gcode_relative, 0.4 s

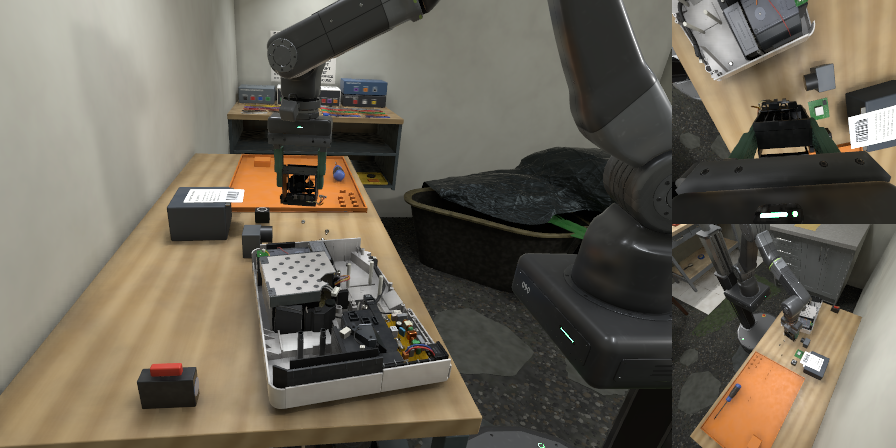R 581 -216 134, 0 -1 -100, 99 -11 0, 65. Camera 566 523 379, -7 -91 -41, -100 6 5

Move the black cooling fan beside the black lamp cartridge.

G91 G1 X54.5 Y68.3 Z11.7 A0.0 B0.1 C2.3 S55.3
